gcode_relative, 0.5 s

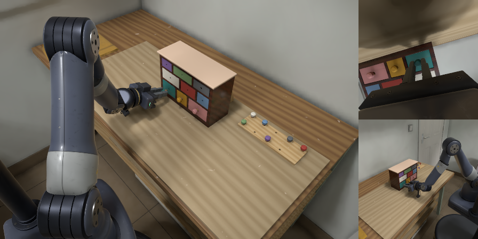R 485 366 63, 92 17 -35, -18 98 0, 17. Base. Camera 116 -354 747, 37 59 -72, 85 -52 1

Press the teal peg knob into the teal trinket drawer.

G91 G1 X3.1 Y1.3 Z1.4 A0.0 B0.0 C0.0 S0.2
